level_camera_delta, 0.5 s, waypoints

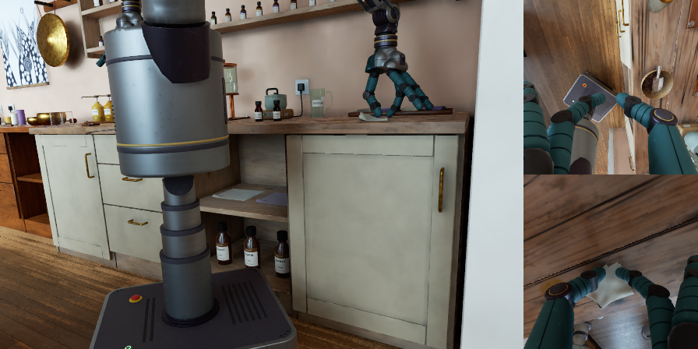R 473 58 1427, -1 100 -1, 61 0 -79, 20, tips 0 -26 232, 37 160 211, 0 23 235, -37 164 207. L -558 -184 1720, -1 100 1, 61 0 79, 22, tips 0 27 232, 37 -160 210, 0 -24 234, -37 -164 207. Camera 992, -1 20 98, 100 5 0

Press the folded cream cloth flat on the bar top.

R500503500501500500501t500500500i500505496m500500501r500500499 L500500500t500500500i500495495m500501500r500500500
